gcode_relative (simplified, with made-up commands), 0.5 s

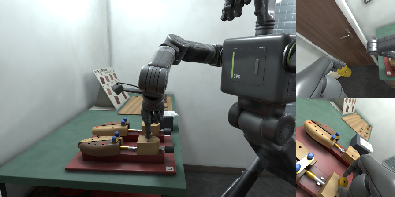R 496 -6 103, -1 0 -100, -37 -93 1, 15, tips 15 25 124, 15 66 126, 7 45 63, -10 42 56, -22 42 51. L 359 226 445, 0 0 -100, -100 -10 0, 96, tips 15 12 123, 21 -106 124, 4 -106 125, -13 -107 122, -28 -104 102. Base. Camera 736 569 361, -38 -90 -22, -92 39 0

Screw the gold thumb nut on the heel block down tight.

T1 G91 G1 X0.3 Y0.6 Z0.7 A0.3 B-0.8 C57.4 S20.1
T1 M100 (thumb) 0.0 -1.8 0.0
T1 M100 (index) 0.0 3.0 0.0
T1 M100 (middle) -1.0 -1.4 11.0
T1 M100 (ring) 0.2 -1.6 8.5
T1 M100 (little) -0.3 -1.4 6.7
T2 G91 G1 X-0.1 Y-0.4 Z0.1
